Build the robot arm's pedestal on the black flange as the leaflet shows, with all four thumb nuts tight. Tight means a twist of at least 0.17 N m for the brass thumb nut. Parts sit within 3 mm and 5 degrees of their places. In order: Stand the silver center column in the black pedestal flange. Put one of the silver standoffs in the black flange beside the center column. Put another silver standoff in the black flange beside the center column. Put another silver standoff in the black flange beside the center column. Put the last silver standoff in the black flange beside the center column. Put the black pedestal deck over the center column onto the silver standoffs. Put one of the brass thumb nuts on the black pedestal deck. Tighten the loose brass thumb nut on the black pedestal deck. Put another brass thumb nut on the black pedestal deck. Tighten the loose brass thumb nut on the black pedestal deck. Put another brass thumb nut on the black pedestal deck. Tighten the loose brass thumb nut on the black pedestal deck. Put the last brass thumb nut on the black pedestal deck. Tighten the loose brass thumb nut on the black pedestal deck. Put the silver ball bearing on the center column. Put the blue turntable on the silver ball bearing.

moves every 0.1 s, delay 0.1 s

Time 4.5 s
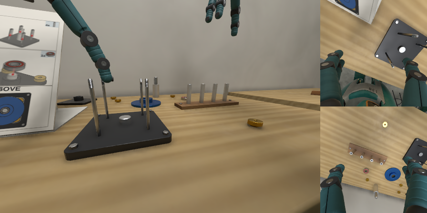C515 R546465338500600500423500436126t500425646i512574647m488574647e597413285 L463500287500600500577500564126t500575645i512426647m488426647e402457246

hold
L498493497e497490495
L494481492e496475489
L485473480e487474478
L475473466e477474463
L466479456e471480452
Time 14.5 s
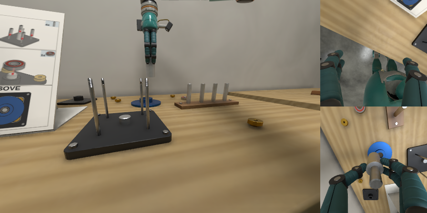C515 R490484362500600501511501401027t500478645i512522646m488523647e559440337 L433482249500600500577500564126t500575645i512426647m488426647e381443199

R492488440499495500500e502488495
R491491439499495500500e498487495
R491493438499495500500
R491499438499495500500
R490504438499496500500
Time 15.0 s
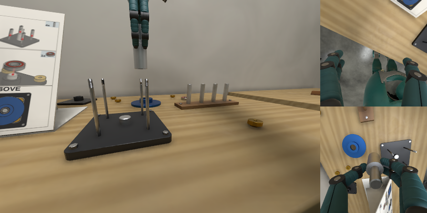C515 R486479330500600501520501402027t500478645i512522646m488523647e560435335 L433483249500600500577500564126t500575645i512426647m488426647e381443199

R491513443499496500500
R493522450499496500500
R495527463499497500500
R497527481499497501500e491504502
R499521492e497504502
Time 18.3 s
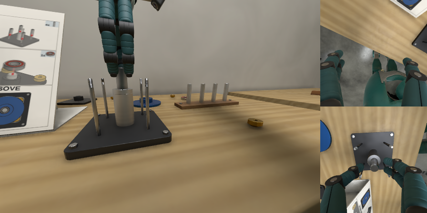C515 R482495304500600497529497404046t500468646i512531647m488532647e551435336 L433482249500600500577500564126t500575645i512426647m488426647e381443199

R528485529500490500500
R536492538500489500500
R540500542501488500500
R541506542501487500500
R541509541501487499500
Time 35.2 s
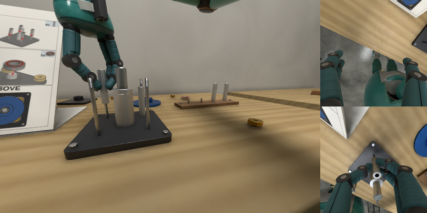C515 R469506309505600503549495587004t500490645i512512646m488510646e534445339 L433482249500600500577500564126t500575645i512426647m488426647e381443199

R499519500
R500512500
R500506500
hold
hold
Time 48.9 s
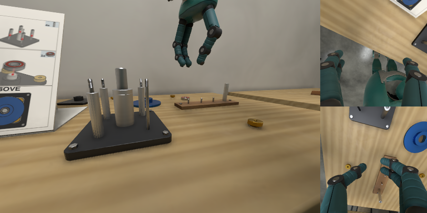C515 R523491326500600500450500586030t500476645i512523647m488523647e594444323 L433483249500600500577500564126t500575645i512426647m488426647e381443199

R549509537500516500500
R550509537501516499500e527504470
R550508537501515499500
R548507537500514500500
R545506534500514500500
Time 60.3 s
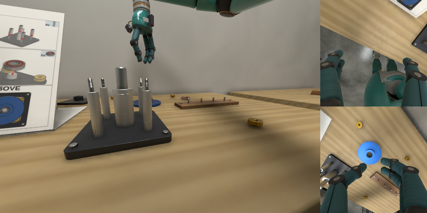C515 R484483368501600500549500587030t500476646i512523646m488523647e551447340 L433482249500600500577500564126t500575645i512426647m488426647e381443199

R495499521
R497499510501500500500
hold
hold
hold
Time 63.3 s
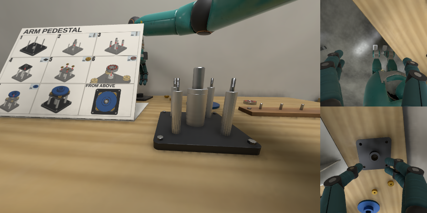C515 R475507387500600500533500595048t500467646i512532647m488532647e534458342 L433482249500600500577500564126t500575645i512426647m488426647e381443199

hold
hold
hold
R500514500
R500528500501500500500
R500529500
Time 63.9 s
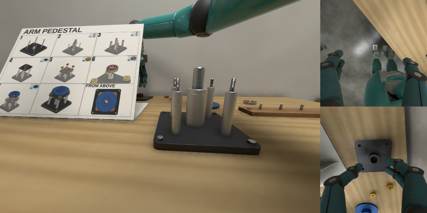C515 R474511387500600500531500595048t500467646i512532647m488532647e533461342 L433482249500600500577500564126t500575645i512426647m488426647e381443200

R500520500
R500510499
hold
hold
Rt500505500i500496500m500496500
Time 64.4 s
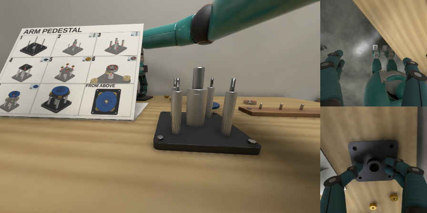C515 R475520387500600501531499595048t500467646i512532647m488532647e535465342 L433482249500600500577500564126t500575645i512426647m488426647e381443199

Rt500506500i500495500m500495500
Rm500495500
Rt500506500i500495500m500495500
Rt500506500i500495500m500495500
Rt500506500i500495500m500495500
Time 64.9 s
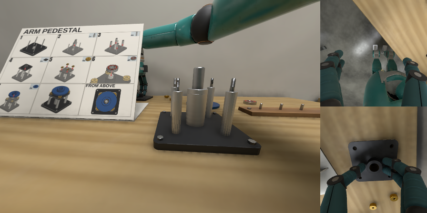C515 R475520387500600501531499595035t500474646i512526647m488527647e535465342 L433482249500600500577500564126t500575645i512426647m488426647e381443199

Rt500506500i500495500m500495500
Rt500501499i500495500m500495500
Ri500499500m500499500
Rt500511496i500494498m500493498
Rt500520493i500488496m500488496
Rt500527489i500483494m500482494
Rt500525490i500483494
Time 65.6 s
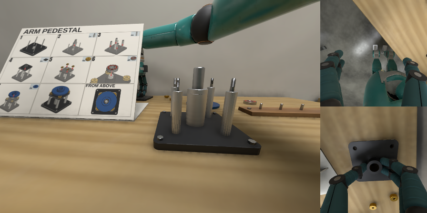C515 R475520387500600501531499595026t500479645i512522646m488522647e535465342 L433482249500600500577500564126t500575645i512426647m488426647e381443199

R500498500i500482493m500481493
R500490501t500523490
R501478500
R503462497
R508451493
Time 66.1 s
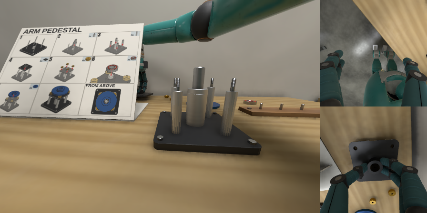C515 R475514387500600501531499595025t500480645i512522646m488522647e534463342 L433482249500600500577500564126t500575645i512426647m488426647e381443199

R516448489
R522452485
R527457482
R528464481
R524473485
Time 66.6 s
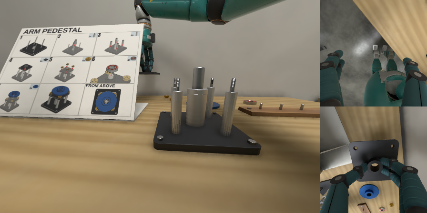C515 R486489380500600501531499595025t500480645i512522646m488522647e545451341 L433482249500600500577500564126t500575645i512426647m488426647e381443199

R517483489
R509492494
hold
hold
hold
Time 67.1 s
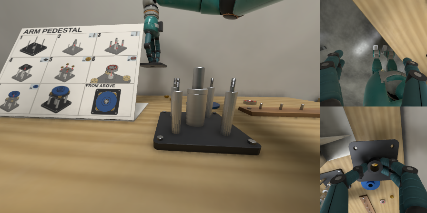C515 R492482376500600501531499595025t500480645i512522646m488522647e553448340 L433482249500600500577500564126t500575645i512426647m488426647e381443199

B499498500
B495493500
R501499500 B489486500
B483479500
B479473500
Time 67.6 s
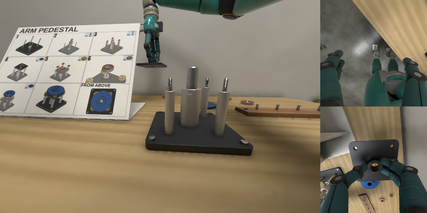C515 R492483376501600500531499595025t500480645i512522646m488522647e552448340 L433483249500600500577500564126t500575645i512426647m488426647e380443199

B477469500
B476468500
B475468500
B477470500
B480473500
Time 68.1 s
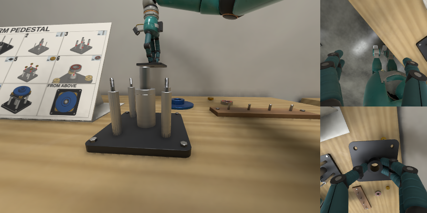C515 R492483376500600500531499595025t500480645i512522646m488522647e551448340 L433482249500600500577500564126t500575645i512426647m488426647e379443199

B484478500
B489485500
B494493500
hold
hold
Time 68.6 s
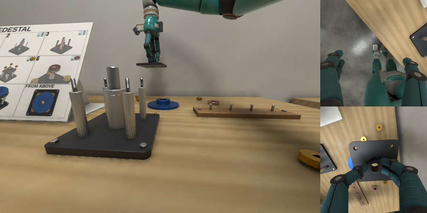C515 R492483376500600500531500595025t500480645i512522646m488522647e553448340 L433482249500600500577500564126t500575645i512426647m488426647e381443199

hold
hold
hold
hold
hold
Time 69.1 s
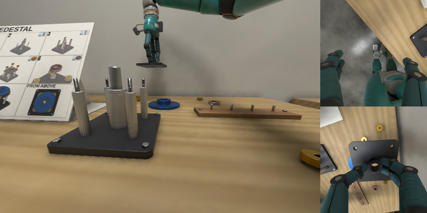C515 R492482376500600501531499595025t500480645i512522646m488522647e553448340 L433482249500600500577500564126t500575645i512426647m488426647e381443199

R498499487500499500500
R496499471500497500500
R494498456500496500500
R492497445500496500500
R491496440500496500500
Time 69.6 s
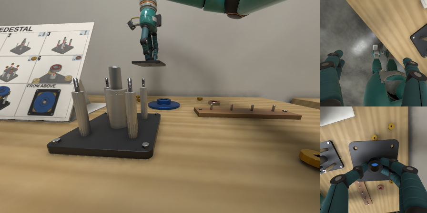C515 R489482361500600501527499596025t500480645i512522646m488522647e557448340 L433482249500600500577500564126t500575645i512426647m488426647e381443199

R490496438499495500500
R490497438499495500500
R491497438499495500500e489490498
R491498436499495500500
R491500437499495500500
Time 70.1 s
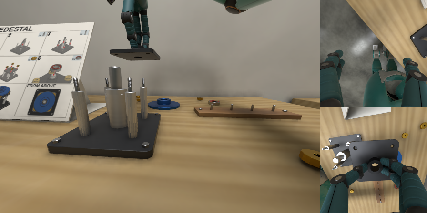C515 R484481327500600501518499598025t500480645i512522646m488522647e555445339 L433482249500600500577500564126t500575645i512426647m488426647e381443199

R490503441499495500500
R491507447499496500500
R494511464499497500500
R497514481499498500500
R499510493
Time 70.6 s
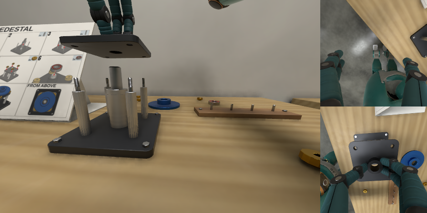C515 R480485301500600501510499599025t500480645i512522646m488522647e543443339 L433482249500600500577500564126t500575645i512426647m488426647e381443200

hold
hold
hold
hold
R499501499500499500500
R499503499
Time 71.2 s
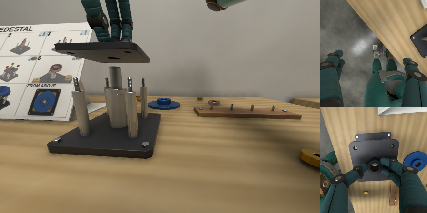C515 R480487300500600500510500600025t500480645i512522646m488522647e542444339 L433482249500600500577500564126t500575645i512426647m488426647e381443199

R500505499t500522491i500481493m500480492
R500506499501500499500
R500507500
R500506500500500500500
R501506500e504499500
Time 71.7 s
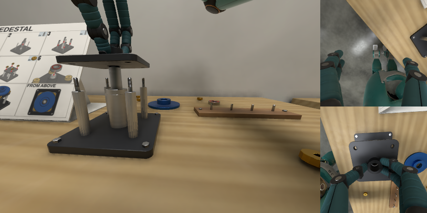C515 R480490300501600501509499600025t500480645i512521646m488522646e541445340 L433482249500600500577500564126t500575645i512426647m488426647e381443199

R501505500
R500503500
hold
hold
hold
R500502500
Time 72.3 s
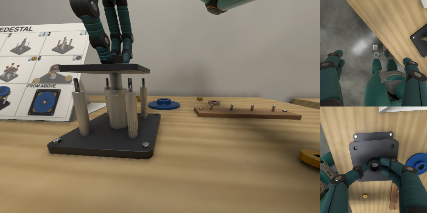C515 R480493300500600501509499600025t500480645i512521646m488522646e542446340 L433482249500600500577500564126t500575645i512426647m488426647e381443199

R500506499
R500508499
R500507500
R500507500
R500508500
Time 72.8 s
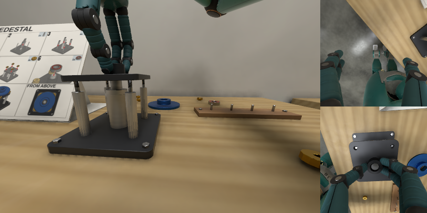C515 R480496300500600501509499600025t500480645i512521646m488522646e542447340 L433482249500600500577500564126t500575645i512426647m488426647e381443199

R500508500
R500507500
R500504500
R500501500
R500500500
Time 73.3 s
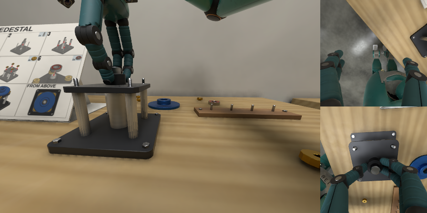C515 R480500300500600501509499600025t500480645i512521646m488522646e542449341 L433482249500600500577500564126t500575645i512426647m488426647e381443199

hold
R500501500t500517493i500486495m500486495
R500500500t500506499i500495499m500495499
Rt500499500i500501500m500501500
R500498500t500498500i500502500m500502500
R500495500t500497500i500503500m500503500
R500487500t500496500i500504500m500504500
R500479502500499500500t500489500i500510500m500509500
R503475509500495500500t500491500i500507500m500507500
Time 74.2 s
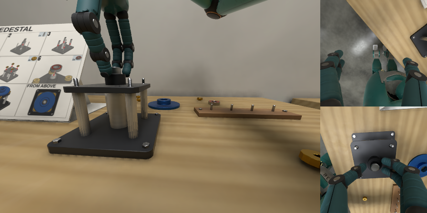C515 R480496300500600501509499600034t500475646i512526647m488526647e542448340 L433482249500600500577500564126t500575645i512426647m488426647e381443199

R506478519500491500500
R510489536500489500500
R512501551500487500500e534508502
R511512557500486500500e530511501
R507519558500486500500e522513501
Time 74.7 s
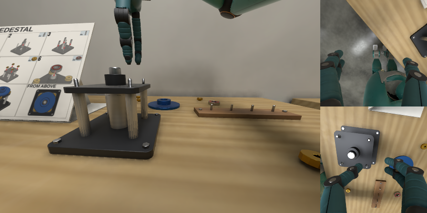C515 R485490318500600500490500599048t500467646i512532647m488532647e552448340 L433482249500600500577500564126t500575645i512426647m488426647e381443199

R503523557500485500500
R498524557501484500500
R493526557501485500500
R488526557501485500500
R485525554501485500500
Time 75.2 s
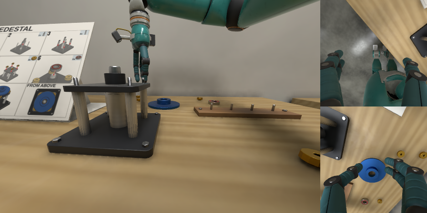C515 R484502350500600499463501593048t500467646i512532647m488532647e558456342 L433482249500600500577500564126t500575645i512426647m488426647e381443200

R483522548501487500500
R485516535501488501500
R489509521501490501500
R494503509501494500500
hold
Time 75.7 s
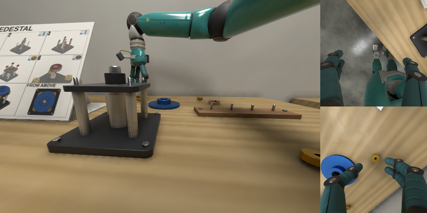C515 R478511370500600499444501583048t500467646i512532647m488532647e548462343 L433482249500600500577500564126t500575645i512426647m488426647e381443200

R499500500
R499500500
R499502500t500505500i500496500m500496500
R498513499t500506500i500495500m500495500
R498525498i500495500m500495500
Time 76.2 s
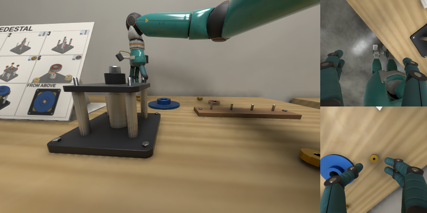C515 R477512370500600500443500582045t500469646i512531647m488531647e547462343 L433482249500600500577500564126t500575645i512426647m488426647e381443200

R499526499t500502499i500499500m500499500
R500519500500500501500t500508498i500495499m500495499e503504500
R500510500t500501500i500497500m500497500
Rt500506499i500495499m500495499
Rt500498500i500500501m500499500
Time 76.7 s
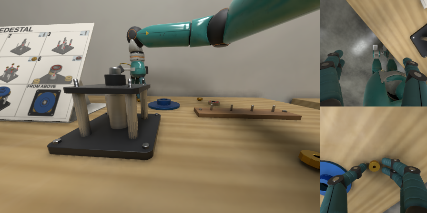C515 R477523369500600500443500582032t500476645i512525646m488525646e547466343 L433483249500600500577500564126t500575645i512426647m488426647e381443199

Rt500498500
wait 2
Rt500504500i500494499m500496500
R501500501
hold
Rt500504500i500495500m500496500
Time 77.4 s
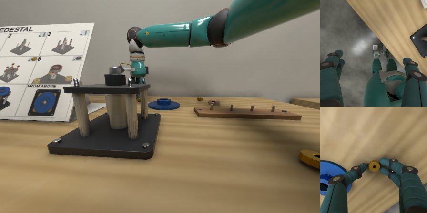C515 R477522370500600500443500582026t500478645i512521646m488521646e548466343 L433483249500600500577500564126t500575645i512426647m488426647e381443199

Rt500504500i500496500m500496500
Ri500496500m500496500
Rt500504500i500495500m500496500
Rt500499500i500501500m500496500
Rt500504499i500497499m500497499
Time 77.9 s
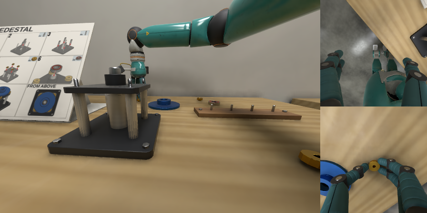C515 R477522370500600500443500582019t500481645i512517647m488517647e548466343 L433483249500600500577500564126t500575645i512426647m488426647e381443199

Rt500510496i500492497m500493497
Rt500513495i500490497m500492497
Rt500510497i500493498m500494498
R500498500t500510497i500492498m500493498
R500488499500498500500
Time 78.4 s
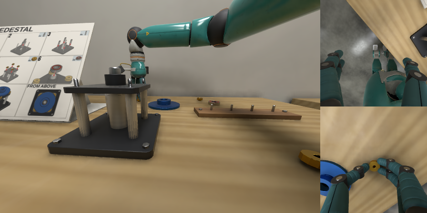C515 R477522370500600500443500582017t500482645i512516646m488516646e548466343 L433483249500600500577500564126t500575645i512426647m488426647e381443199

R501475496500495500500t500510496i500492497m500492497
R504465484500490500500i500491497
R507460470500485500500t500511496
R510461459500481500500m500491497
R513465451500479499500t500513495i500489496m500490497
